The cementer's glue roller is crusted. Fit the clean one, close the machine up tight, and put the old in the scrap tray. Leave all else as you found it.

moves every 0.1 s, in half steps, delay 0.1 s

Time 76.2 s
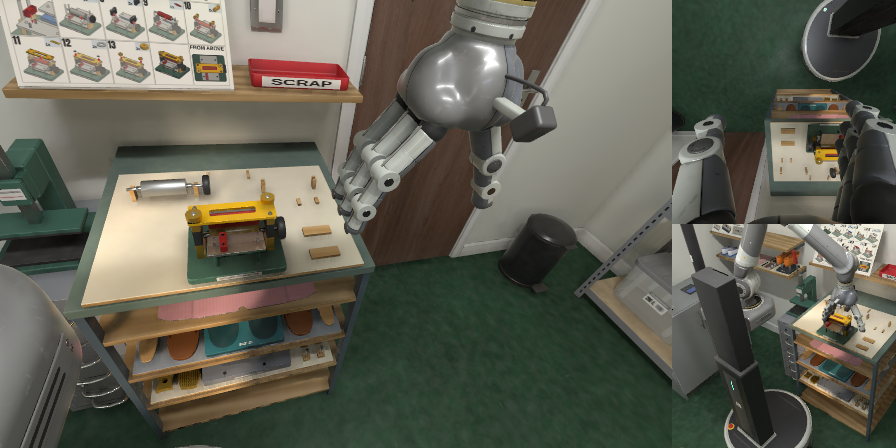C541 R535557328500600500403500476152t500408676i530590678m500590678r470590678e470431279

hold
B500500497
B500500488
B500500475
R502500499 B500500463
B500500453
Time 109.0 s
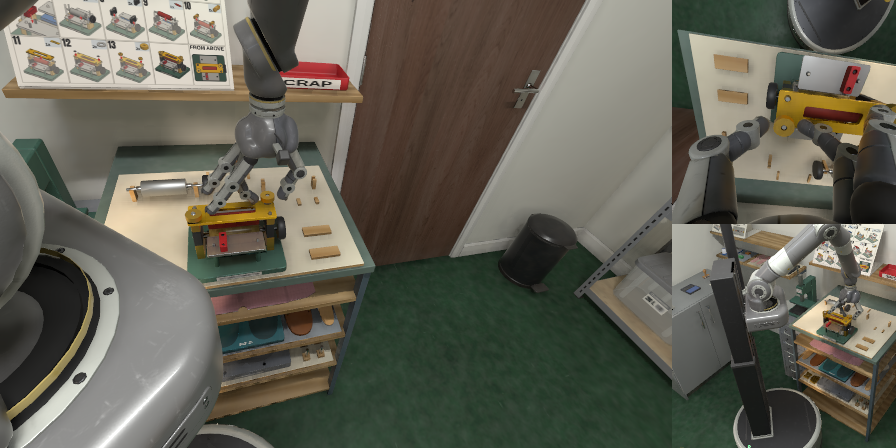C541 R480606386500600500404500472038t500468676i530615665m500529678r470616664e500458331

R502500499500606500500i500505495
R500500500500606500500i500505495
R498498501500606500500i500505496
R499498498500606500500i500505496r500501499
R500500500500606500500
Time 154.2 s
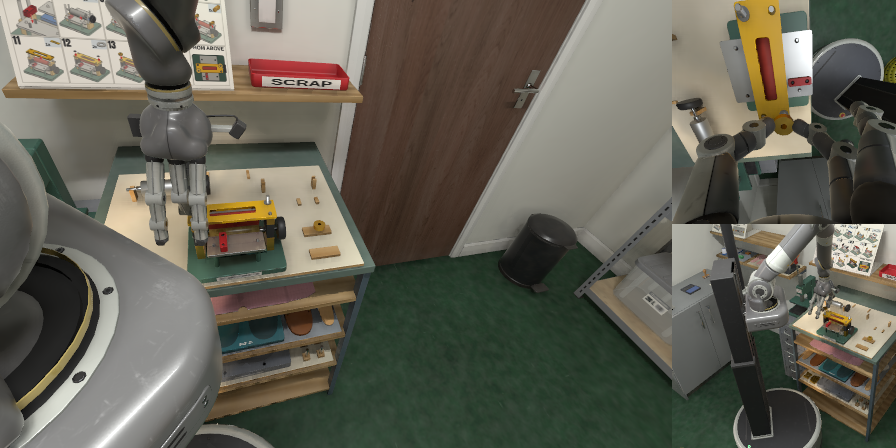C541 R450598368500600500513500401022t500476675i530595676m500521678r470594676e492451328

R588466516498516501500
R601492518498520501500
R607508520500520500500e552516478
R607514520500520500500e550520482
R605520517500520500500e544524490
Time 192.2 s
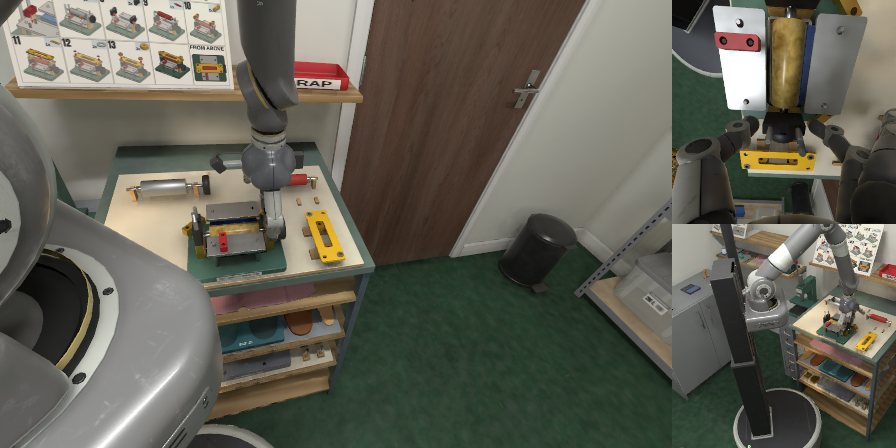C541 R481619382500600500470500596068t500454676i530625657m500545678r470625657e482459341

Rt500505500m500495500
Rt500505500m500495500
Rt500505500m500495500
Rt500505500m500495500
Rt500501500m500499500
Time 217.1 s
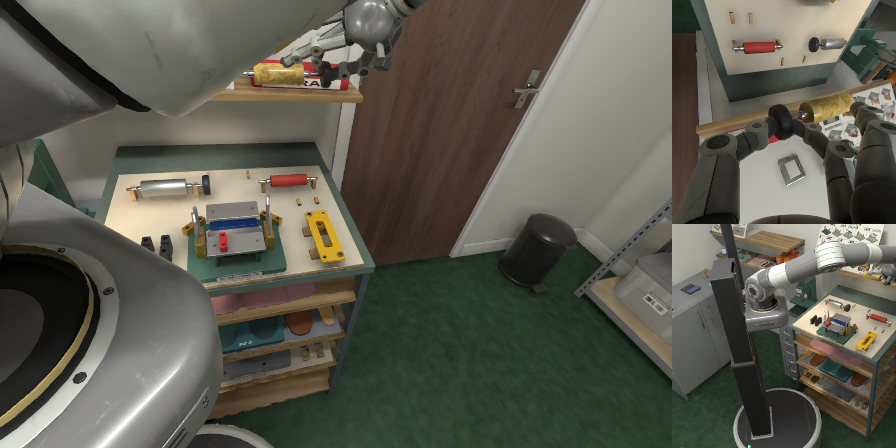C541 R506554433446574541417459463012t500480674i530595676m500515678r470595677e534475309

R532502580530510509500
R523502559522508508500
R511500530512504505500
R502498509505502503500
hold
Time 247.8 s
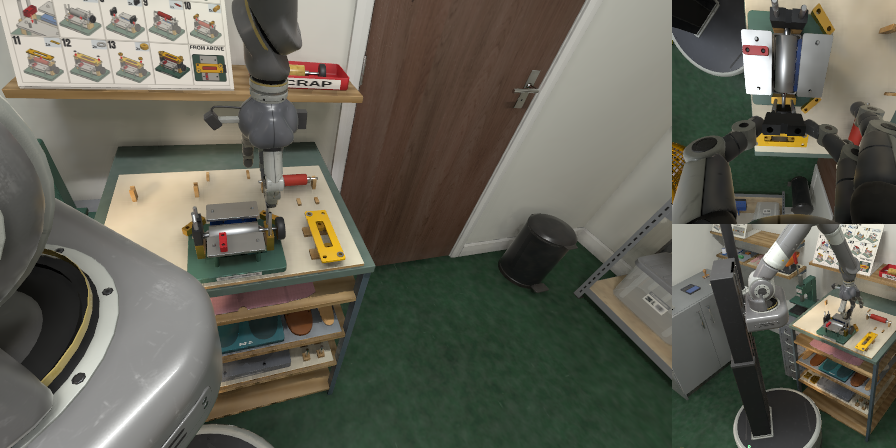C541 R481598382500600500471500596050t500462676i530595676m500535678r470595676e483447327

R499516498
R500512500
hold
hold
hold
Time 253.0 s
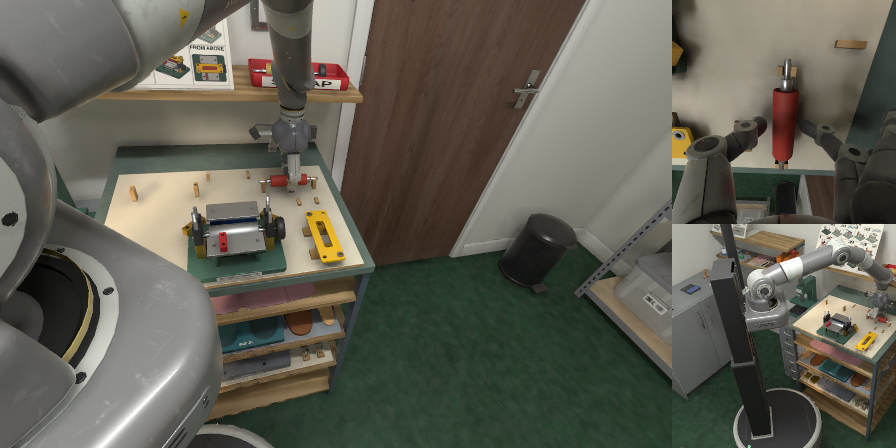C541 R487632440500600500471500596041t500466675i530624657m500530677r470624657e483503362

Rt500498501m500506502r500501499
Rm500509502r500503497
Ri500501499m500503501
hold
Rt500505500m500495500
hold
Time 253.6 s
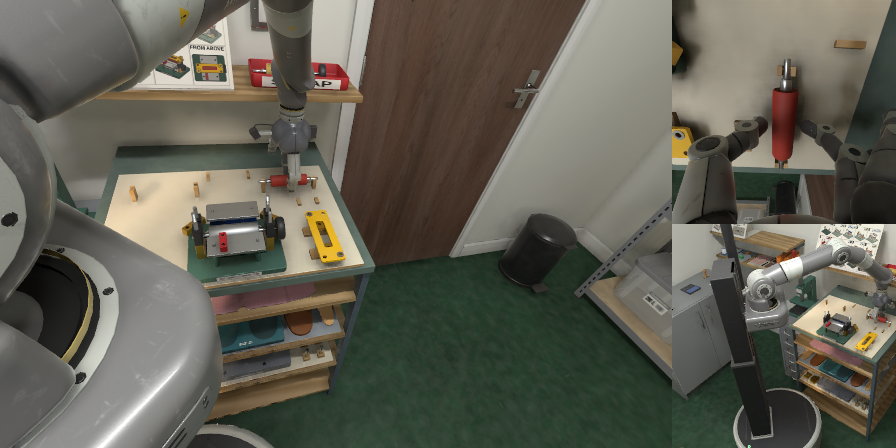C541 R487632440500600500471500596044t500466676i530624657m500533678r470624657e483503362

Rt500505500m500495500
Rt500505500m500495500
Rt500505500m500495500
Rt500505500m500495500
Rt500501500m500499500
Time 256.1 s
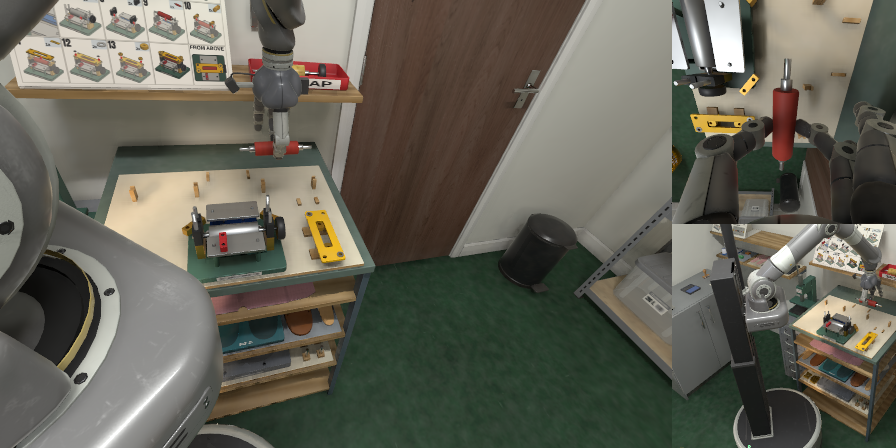C541 R478595417500600502471499596025t500475675i530599675m500523678r470599675e481460342

R464484400
R463498398
R463508401
R464518403
R467532406
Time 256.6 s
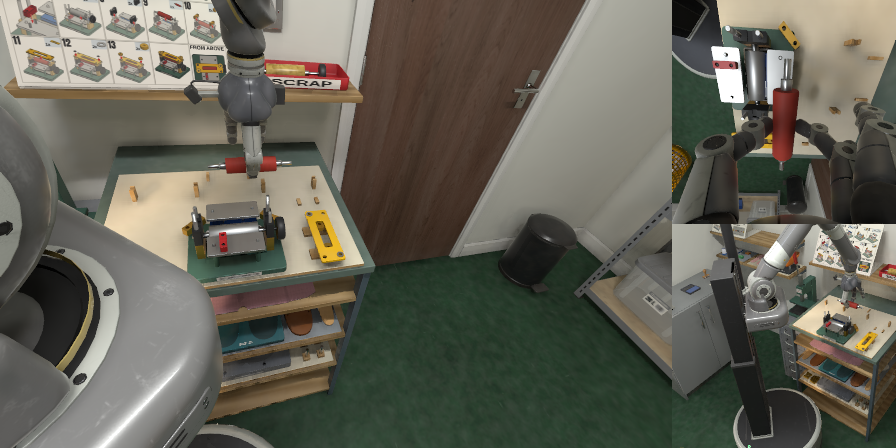C541 R469595390500600501471499596025t500475675i530599675m500523678r470599675e476447330

R471542418
R481548448
R491544474
R498524491
hold
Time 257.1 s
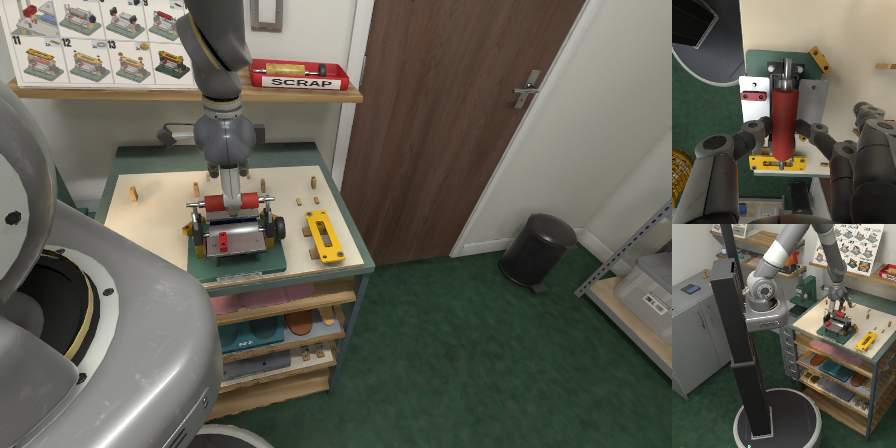C541 R464606377500600500471500596025t500475675i530599675m500523678r470599675e473448332

hold
hold
R498516501
R500534500
R500540500
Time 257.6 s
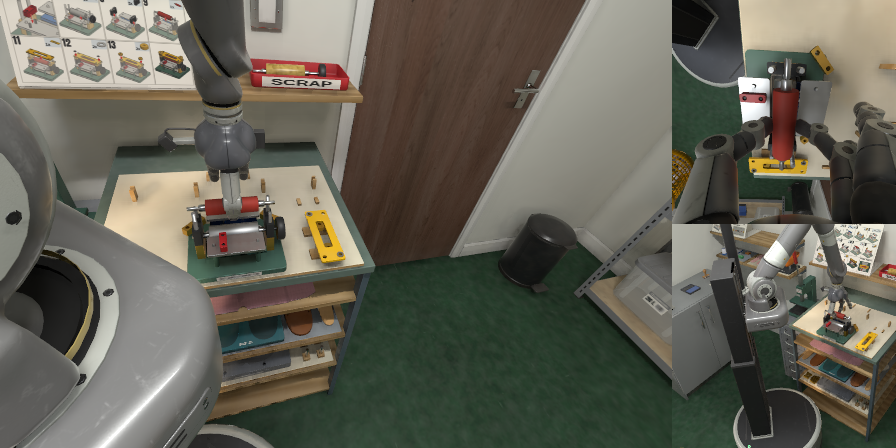C541 R464608377500600500471500596025t500475675i530599675m500523678r470599675e473449334

R500534500
R500520500500500500500
hold
hold
hold
hold
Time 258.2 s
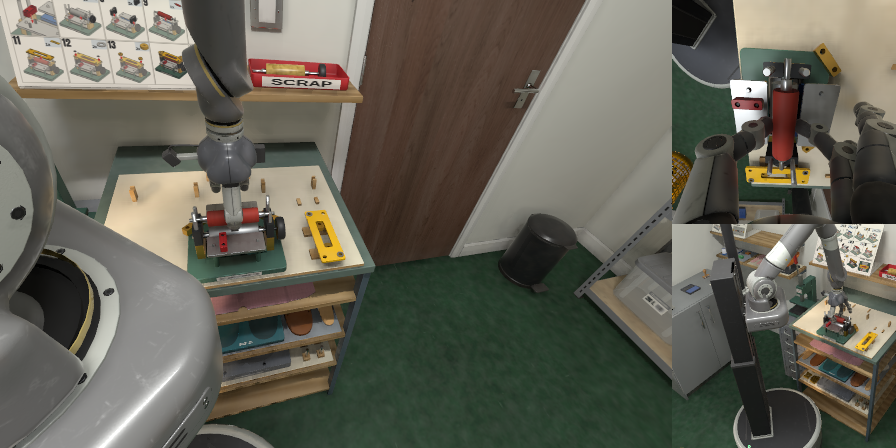C541 R464614377500600500471500596025t500475675i530599675m500523678r470599675e472454339

R500506500
R500512500
hold
hold
R500500497
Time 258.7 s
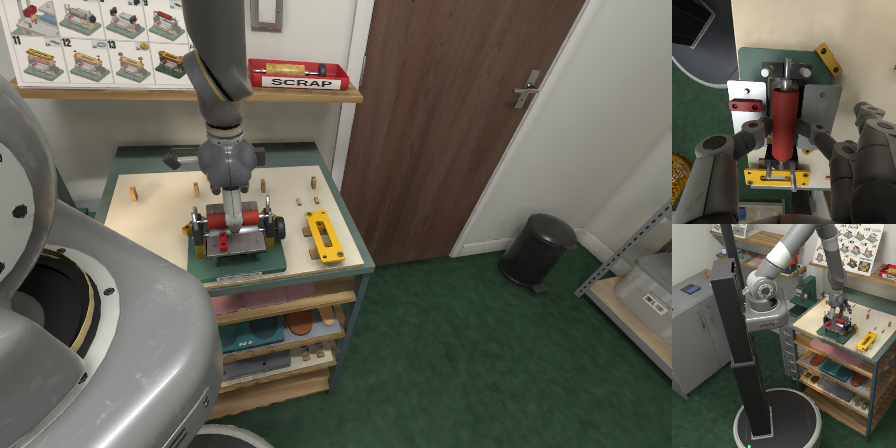C541 R464616377500600500471500596025t500475675i530599675m500523678r470599675e472456340

hold
Rt500511496m500482494
Rt500504499m500494498
Rt500499500m500501500
Rt500498500m500502500
R500496500t500497500m500502500
R498476501500502500500t500496500m500503500
R494452502500506500500t500488500i500512492m500512500r500512492
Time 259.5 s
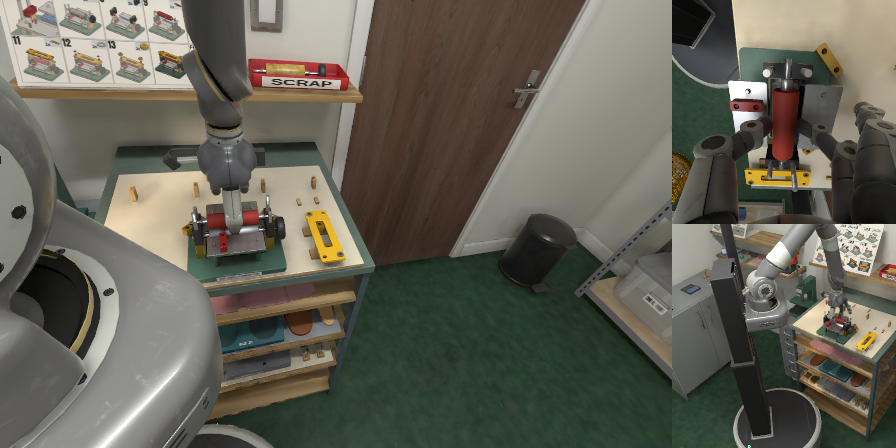C541 R464615377500600500471500596031t500472676i530599675m500526678r470599675e472454339

R476432509500520500500t500482500i500519488m500518500r500515491
R457426517500536500500i500519487r500516489
R439450527500550500500i500513490m500508500r500514489
R429484530498560501500r500511491
R427518531498564501500i500505496
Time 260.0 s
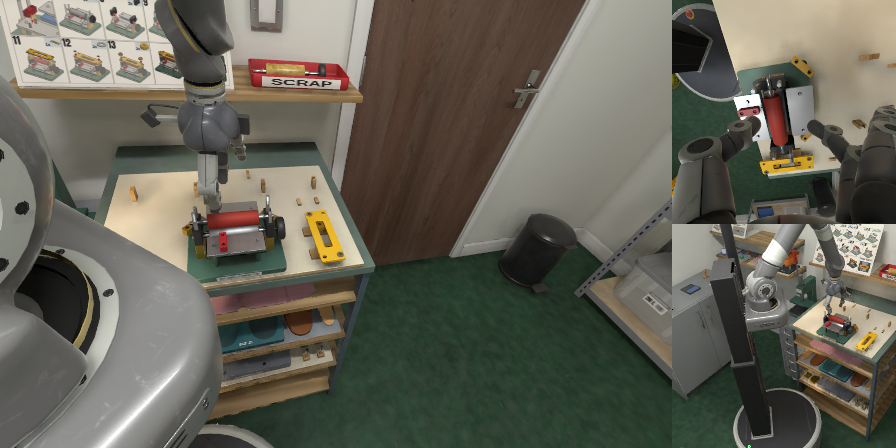C541 R453600381500600501503499600066t500455676i530618663m500544678r470619662e462447332

R432544530500560500500
R445572522500546500500i500505496
R463588515500530500500i500504496r500501499
R482580507502516499500
R496560501503506500500
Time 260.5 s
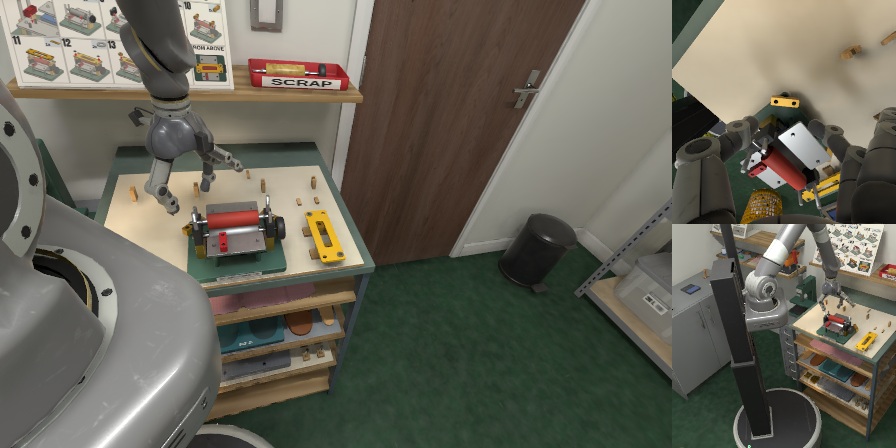C541 R439615387500600499544501590067t500454676i530623659m500544678r470624657e450458343

R499532498
hold
hold
hold
hold
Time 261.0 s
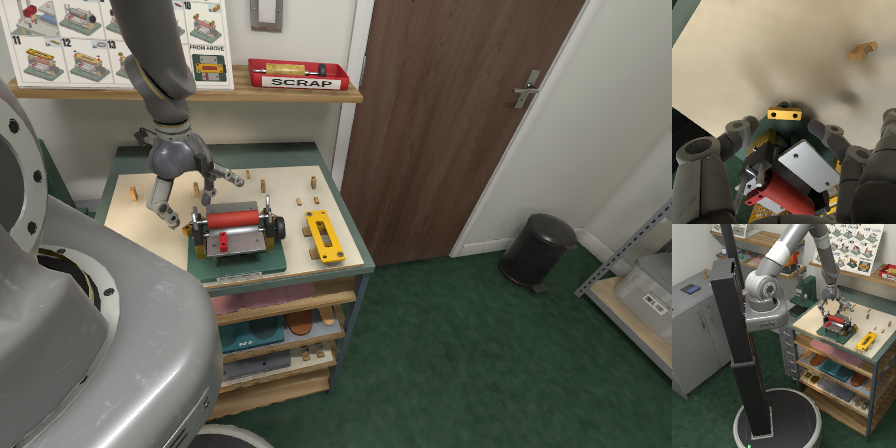C541 R438623387500600500547500588067t500454676i530624657m500544678r470625657e447464347

R500524500
R500546500
R501550502
R501538502
R502522499
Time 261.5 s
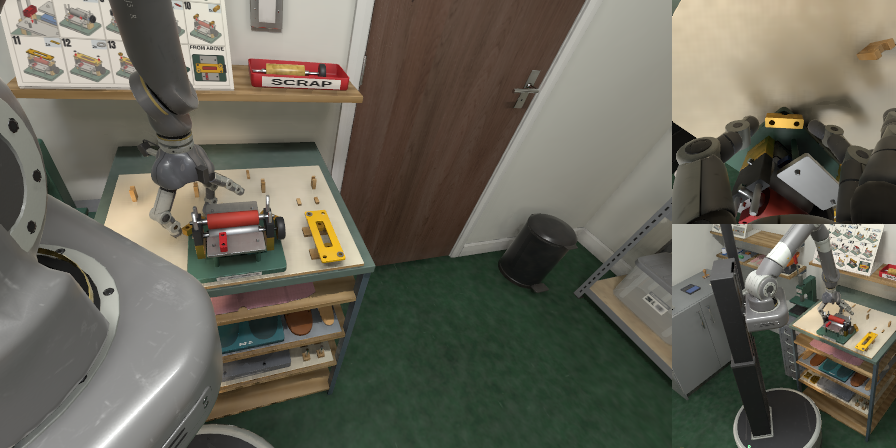C541 R438631387500600500547500588067t500454676i530624657m500544678r470625657e447470351

hold
hold
hold
Rt500504500m500496500
Rt500505500m500495500
Rt500505500m500495500
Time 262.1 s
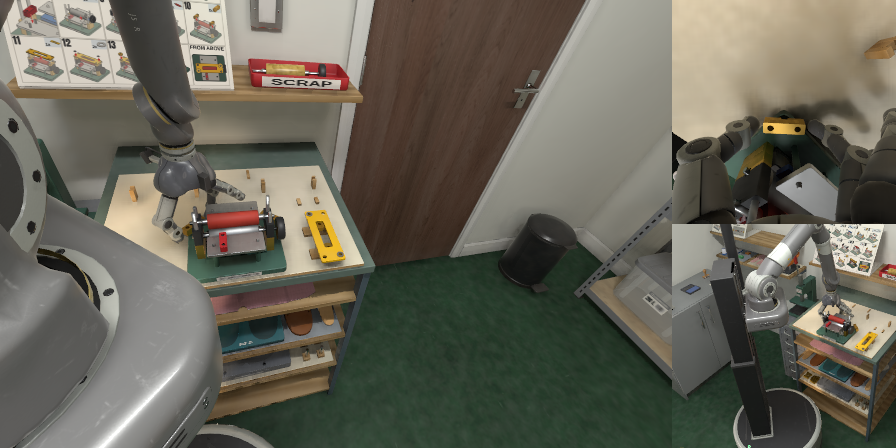C541 R438633387500600500547500588062t500456676i530624657m500541678r470625657e446472353

Rt500505500m500495500
Rt500505500m500495500
Rt500505500m500495500
Rt500501500m500499500
Rt500505499i500498502m500492498r500498502
Rt500510498i500494505m500483496r500493506
Rt500515496i500493506m500476493r500493506
Ri500492506m500478494r500492506
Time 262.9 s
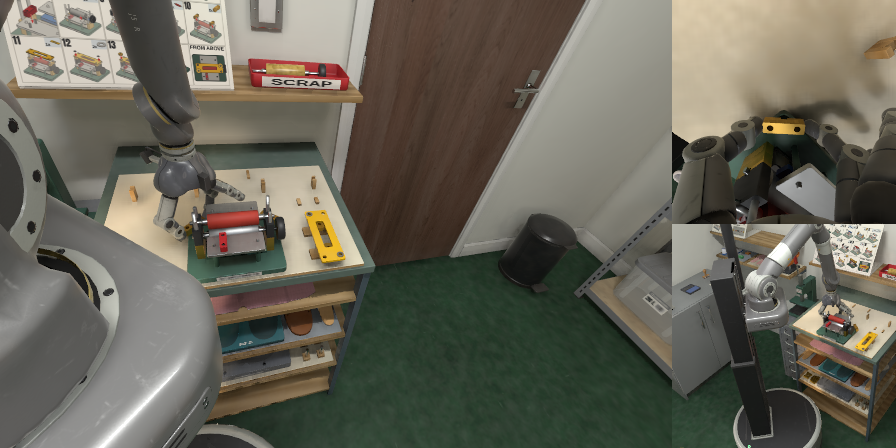C541 R438633387500600500547500588051t500461676i530621660m500535678r470621660e446472353

Rt500516497i500492506m500477494r500492506
Ri500492506r500492506
Rt500515497i500492505r500492505
R500496500i500492505r500492505
R500490500i500492505r500492505
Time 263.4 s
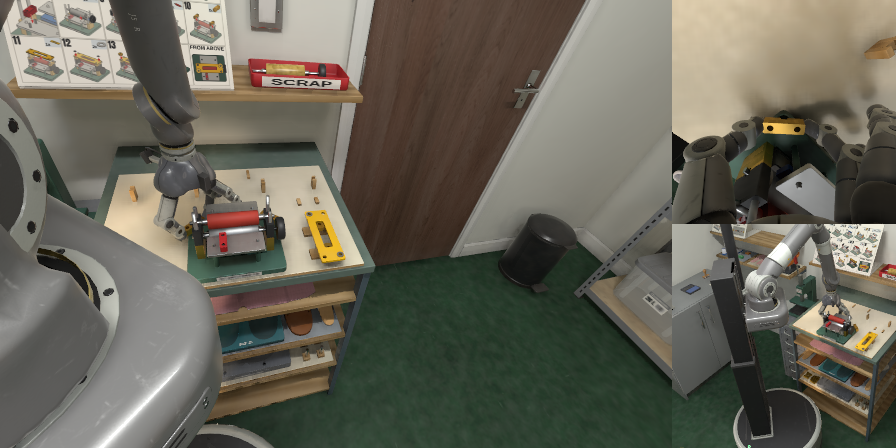C541 R438633387500600500547500588050t500462676i530610668m500535678r470610668e446472353

R500472500i500492505r500492505
R500452497500498500500i500492504r500492504
R503422495500494500500
R505400491500488500500i500495502
R509392482500476500500i500497501r500497501e533420436
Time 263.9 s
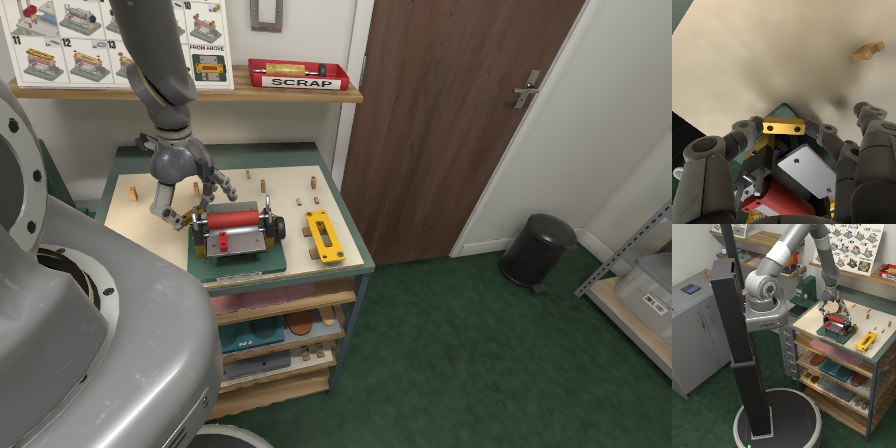C541 R439619387500600501544499590050t500462676i530597675m500535678r470597675e449458343

R512398474497464500500
R520416465497450500500
R523438455497438500500
R525466451497432500500
R524492454499436498500
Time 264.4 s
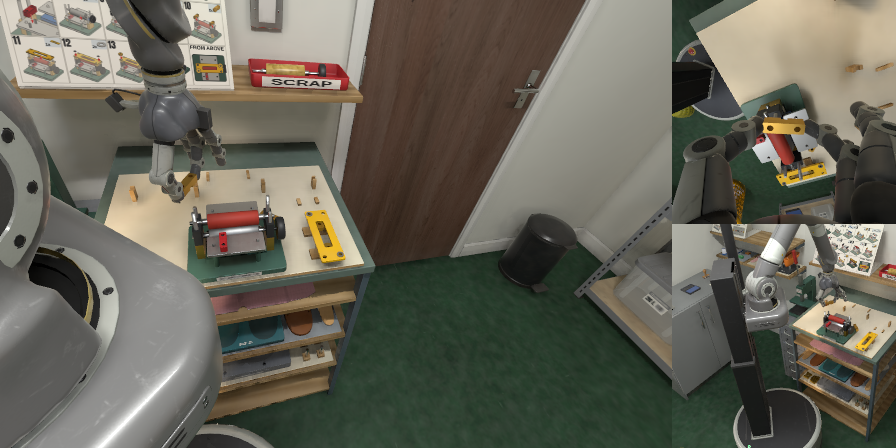C541 R443598379500600501507499600050t500462676i530595676m500535678r470595676e458444329

R517524470500456500500
R509542485498476501500
R503532495
hold
R500498497
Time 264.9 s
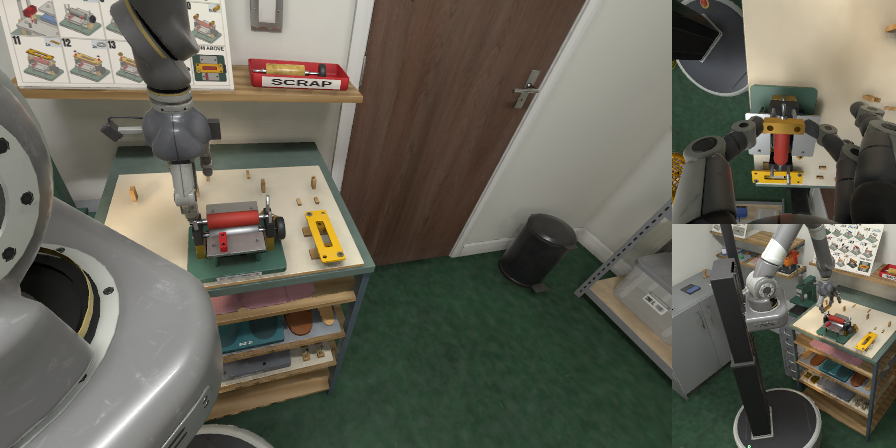C541 R447603372500600500471500596050t500462676i530595676m500535678r470595676e463445330

hold
hold
hold
R500508500
R500516500500498500500
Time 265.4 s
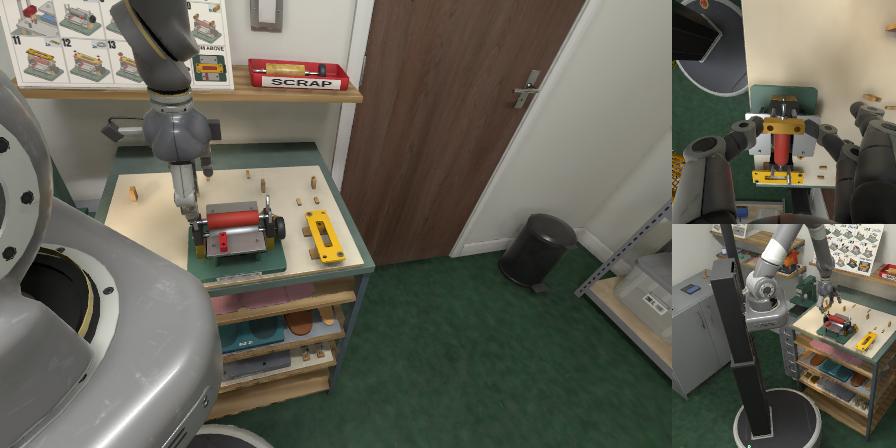C541 R447603372500600500472500596050t500462676i530595676m500535678r470595676e463445330

R500512500
hold
R500498500
hold
R500504500
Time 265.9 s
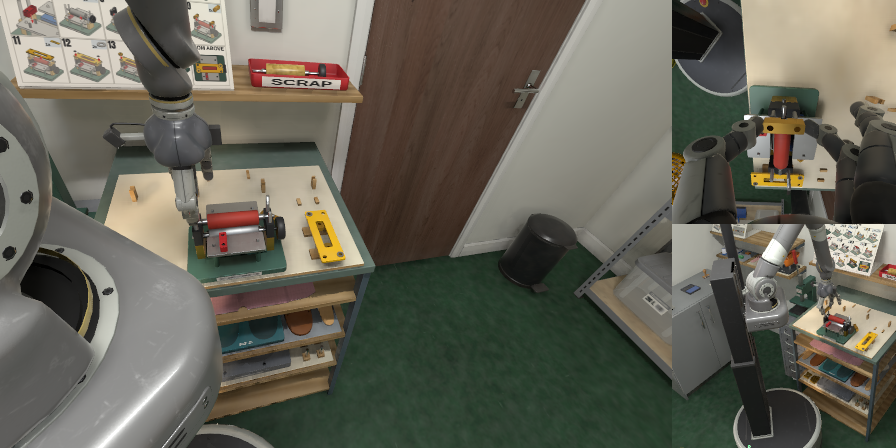C541 R447605372500600500471500596050t500462676i530595676m500535678r470595676e462446332

R500520500
R500536500
R500540500
R500534500
R502518499
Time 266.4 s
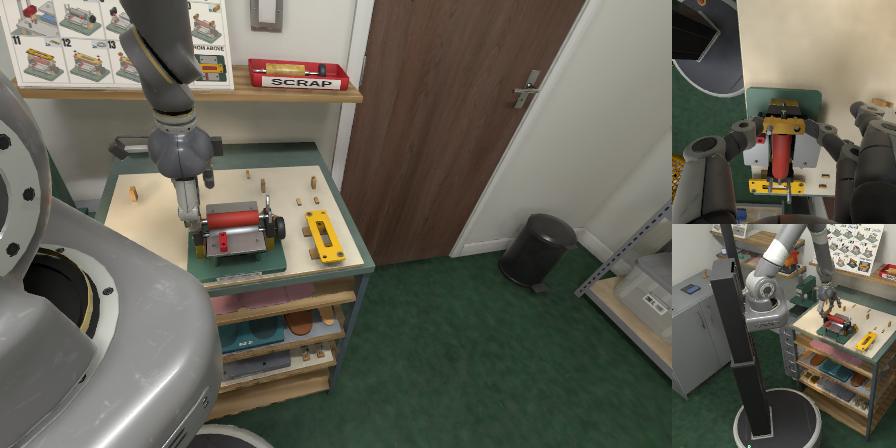C541 R447612372500600500471500596050t500462676i530595676m500535678r470595676e460452338

R502506499
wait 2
Rt500508498m500488497
Rt500499500m500499500
Rt500498500m500501500
R500496500t500497500m500502500
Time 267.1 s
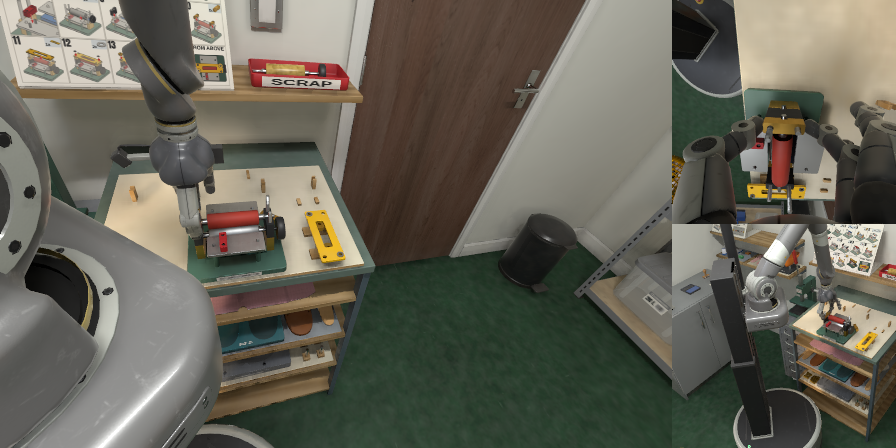C541 R447614372500600500471500596053t500460676i530595676m500537678r470595676e460453339

R501476502t500497500m500503500
R508452506500494500500t500493500i500509496m500508500r500508496
R526432520500482500500i500519490m500507500r500517491
R545426536500468500500t500496500i500520488m500504500r500517490
R563444554500454500500i500516489r500516489
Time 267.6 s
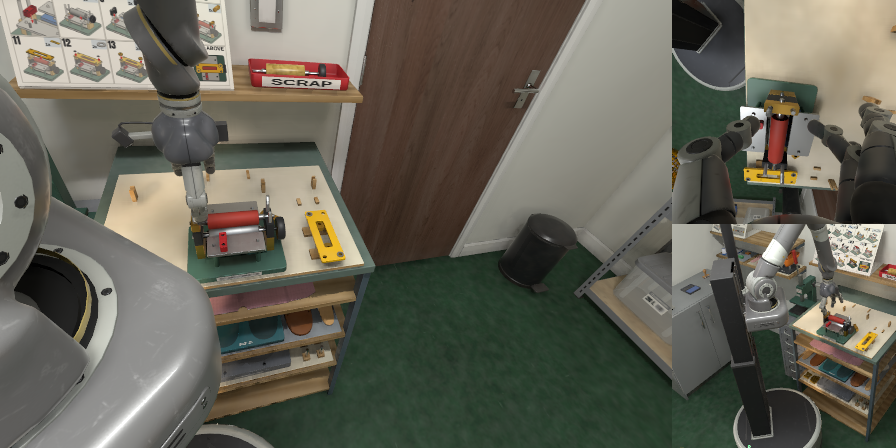C541 R452600376500600501458499591067t500454676i530611668m500544678r470609669e468445330

R576468564497446500500i500512491r500514490
R581492568497442500500i500508493
R581512570500442500500r500506495
R572538562500448500500i500502498
R562562550500456500500
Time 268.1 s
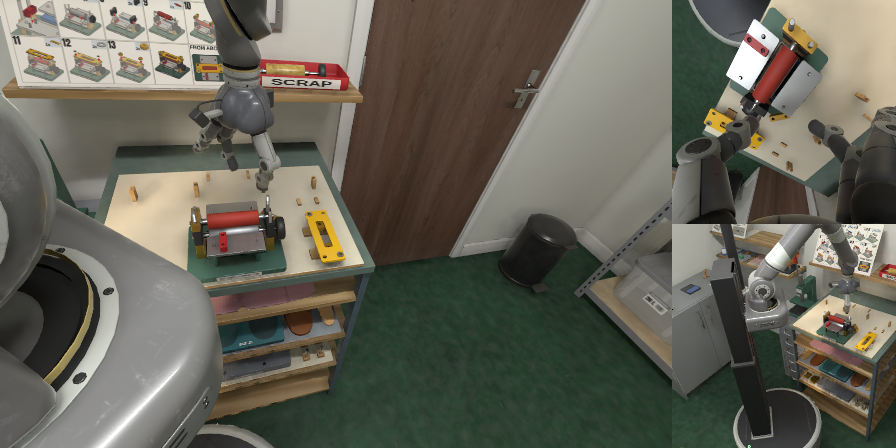C541 R471598393500600500420500561067t500454676i530620661m500544678r470623659e483450332

R543584537502468499500r500504497
R527594524502480499500i500505496
R515582511502490499500r500503497
R504562505504496499500i500502498r500501499
R500532500
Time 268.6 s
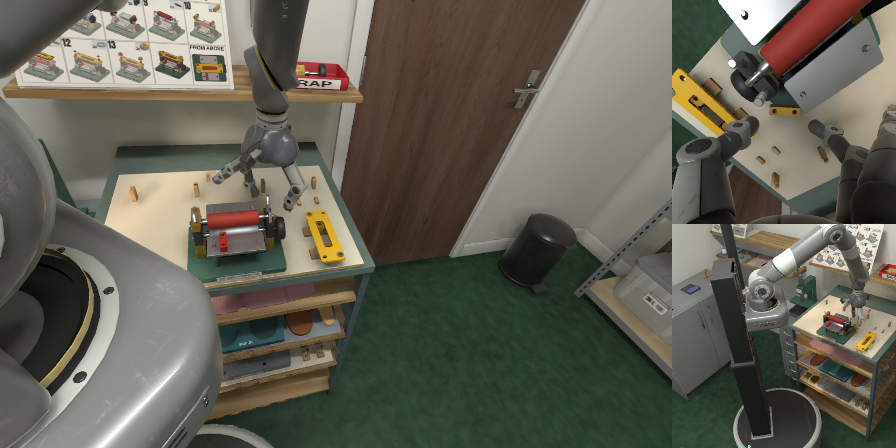C541 R480622400500600499409500541067t500454676i530625657m500544678r470625657e493471346

hold
R500498500500500500500
hold
hold
R499524498
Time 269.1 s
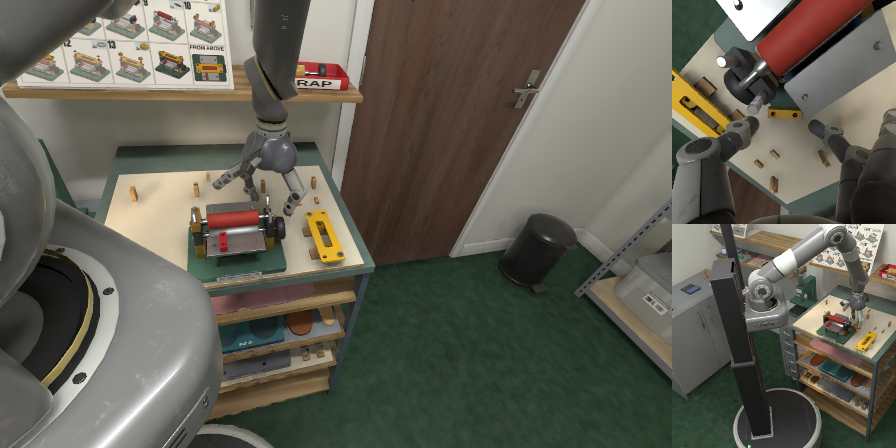C541 R480623400500600500409500541067t500454676i530625657m500544678r470625657e492472346

R499546498
R499550498
R498540501
R500522500
hold
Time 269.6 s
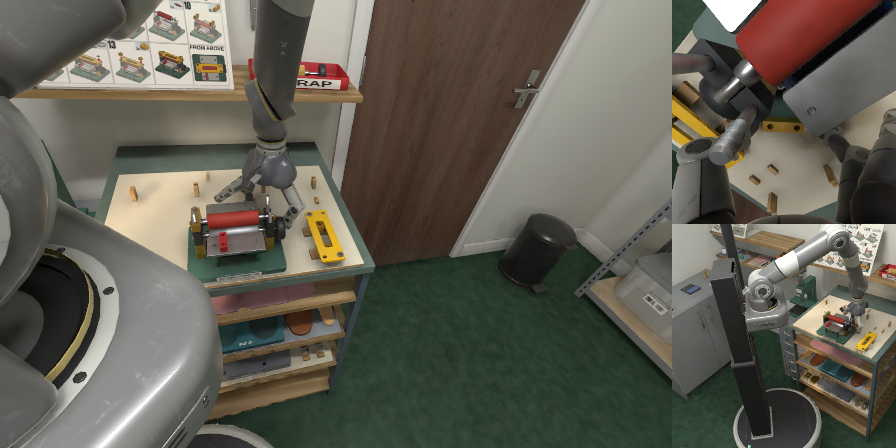C541 R480633400500600499409500541067t500454676i530625657m500544678r470625657e492480351

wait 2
Rt500504500m500496500
Rt500505500m500495500
Rt500505500m500495500
Rt500505500m500495500
Rt500505500m500495500
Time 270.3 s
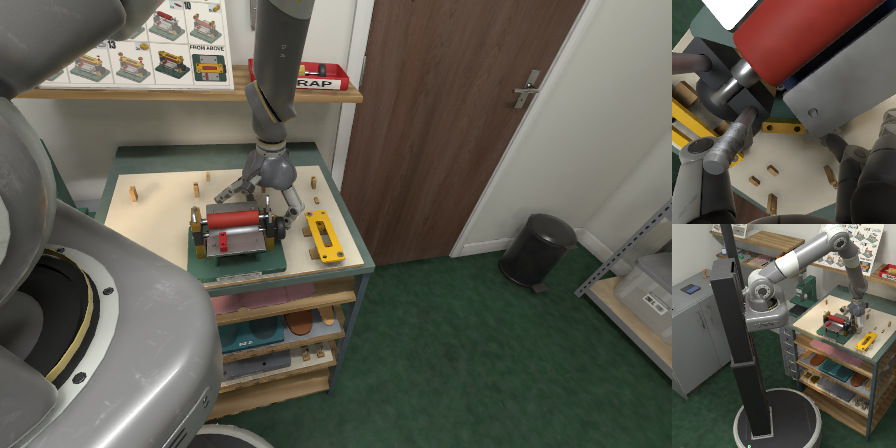C541 R480633400500600500409500541058t500458676i530625657m500540678r470625657e492479351

Rt500505500m500495500
Rt500501500m500499500
Rt500505499i500497502m500491498r500497502
Rt500511498i500493506m500483496r500493506
Rt500515496i500493506m500477493r500493506
Ri500492506m500478494r500492506
Rt500516496i500492506m500477493r500492506
Ri500492506m500477494r500492506
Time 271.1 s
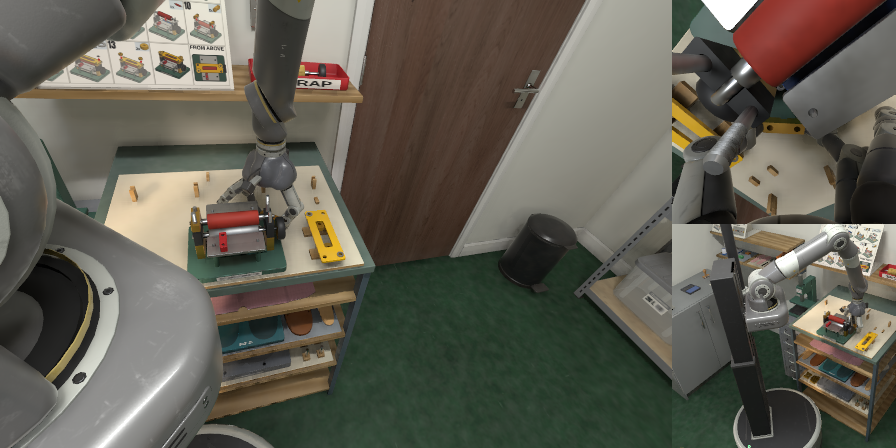C541 R480633400500600500409500541050t500462676i530617663m500535678r470617663e492479351

Ri500492505r500492505
R500498500i500492505r500492505
R500492500i500492505r500492505
R499472498500502500500i500492505r500492505
R500450497i500493504r500492504
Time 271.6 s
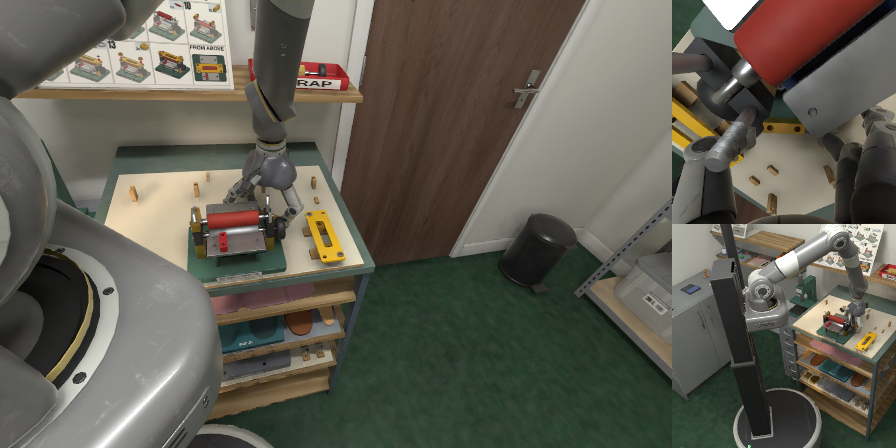C541 R480632400500600500409500541050t500462676i530604672m500535678r470604672e492477350

R502422496500504500500
R502400493500508500500
R498392488500516500500r500497501
R500392482498524501500
R503398472498538501500
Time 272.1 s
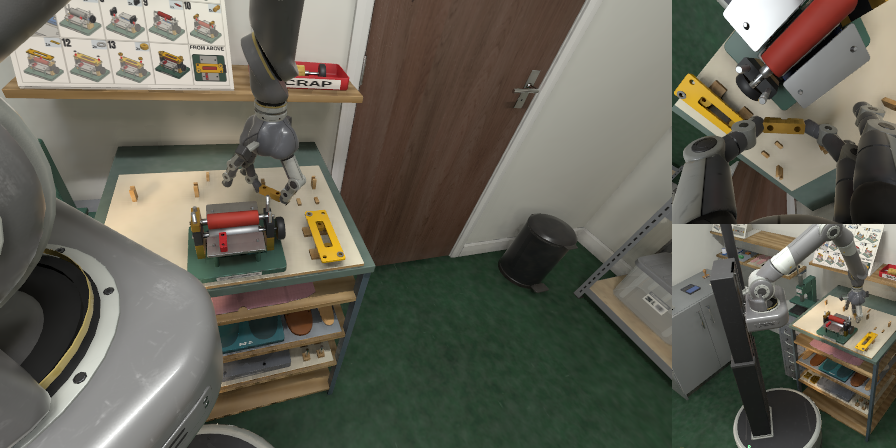C541 R480608398500600501413500549050t500462676i530598675m500535678r470595676e490458336

R504410461498552501500
R502436452498562501500
R503468451497566500500
R504510455497564500500
R504542461498554501500
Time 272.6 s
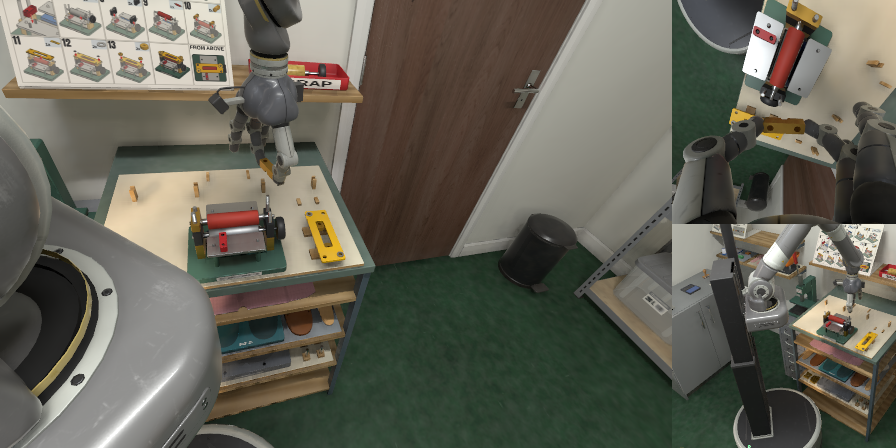C541 R481591387500600501451500587050t500462676i530598675m500535678r470595676e484445325

R502558475498532501500
R500554490500512500500
R500532497500504500500
R499510498
hold
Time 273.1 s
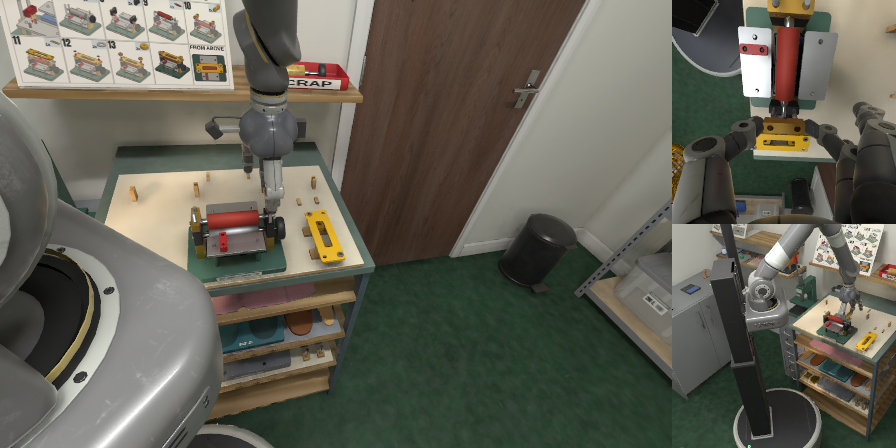C541 R481603382500600500471500596050t500462676i530598675m500535678r470595676e484449330

hold
R501508502
R501514502
R500510500
R500502500
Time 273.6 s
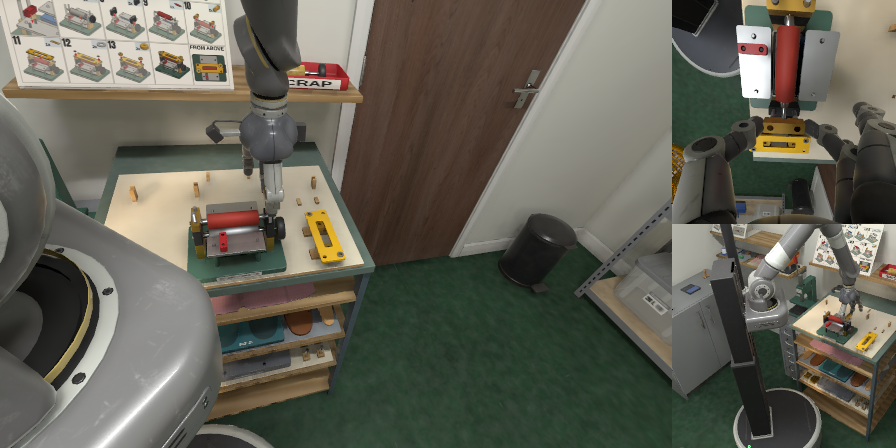C541 R481604382500600500471500596050t500462676i530598675m500535678r470595676e484450332

hold
hold
R500520500
R500538500
R500542500
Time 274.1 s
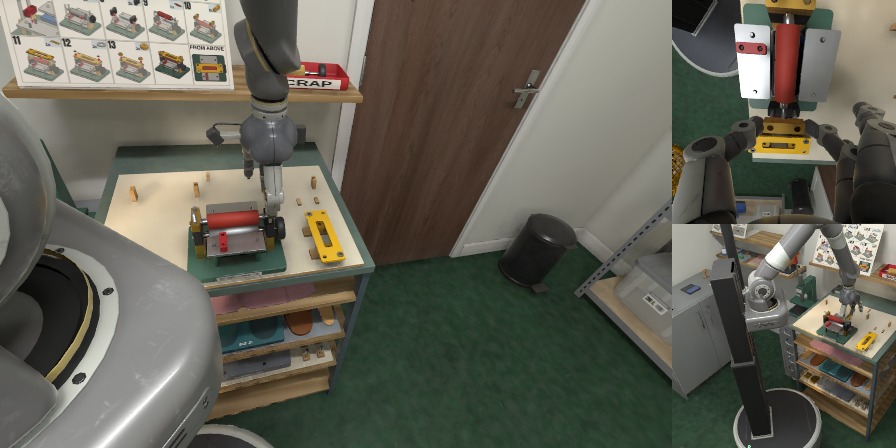C541 R481608382500600500471500596050t500462676i530598675m500535678r470595676e484453335

R500534500
R499518498
hold
hold
R502500499
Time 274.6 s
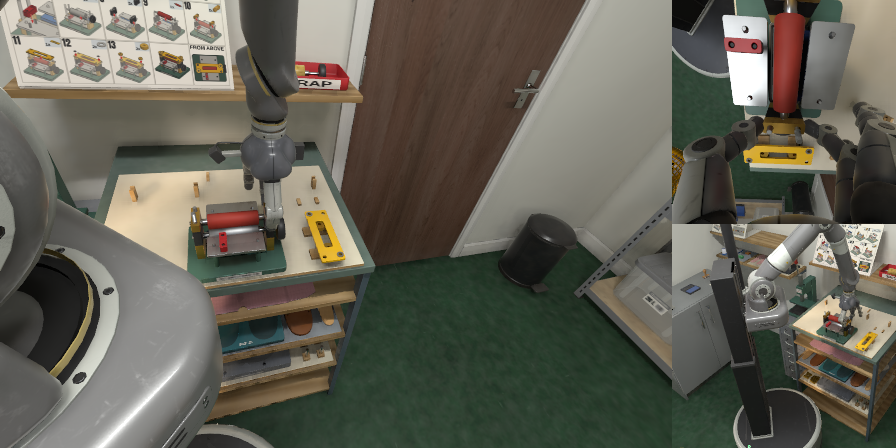C541 R481614382500600500471500596050t500462675i530598675m500535678r470595676e484456338

hold
hold
R502500499
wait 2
Rt500511498i500499500m500482496
Rt500504499m500494499
Rt500499500i500501500m500501500
R500496500500502500500t500498500i500501500m500502500
R503476500500506500500t500497500m500503500
R510452502500512500500t500496500m500503500
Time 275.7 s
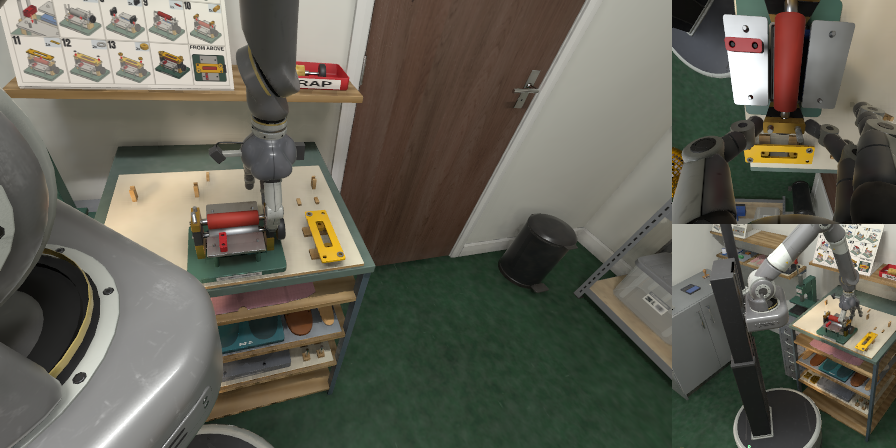C541 R482612382500600500473500596055t500460676i530598675m500538678r470595676e484455336

R525440505500534500500t500493500i500513492m500506500r500514493
R538444508500556500500i500519488r500520489
R546462512500564500500t500496500i500519487r500520488
R549482512497566500500i500513490r500516489
R549494512498568501500i500508493r500511491
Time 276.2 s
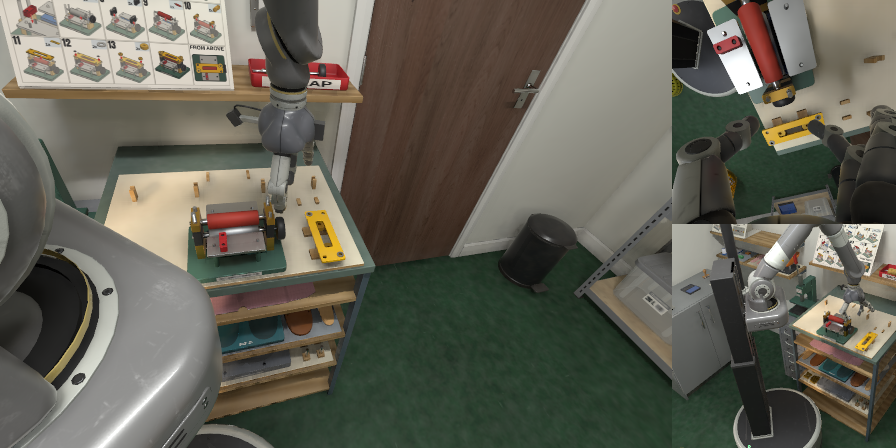C541 R492600384500600500522500598067t500454676i530619662m500544678r470617663e483449330

R547500513500568500500i500505495e508510506
R547508510500566500500i500503497
R547514510500566500500i500502498r500502498
R546524512502566499500
R544538510502566499500
